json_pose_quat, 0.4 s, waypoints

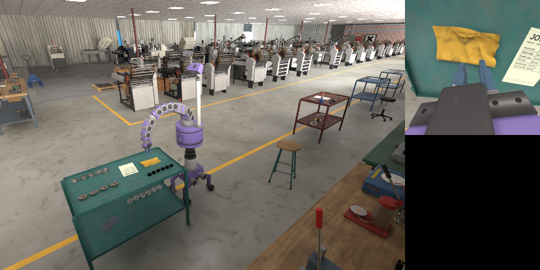R 640 98 133, -1 0 -100, 97 24 -1, 27. Base. Camera 1516 1916 1256, -61 -67 -43, -74 67 0
{"arm": {"position": [0.640, 0.098, 0.133], "rotation": [0.005, -0.615, -0.788, 0.003], "gripper": 0.027}, "base": [0.000, 0.000, 0.000]}

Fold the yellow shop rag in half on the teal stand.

{"arm": {"position": [0.669, 0.106, 0.097], "rotation": [0.004, -0.412, -0.911, 0.006], "gripper": 0.021}}
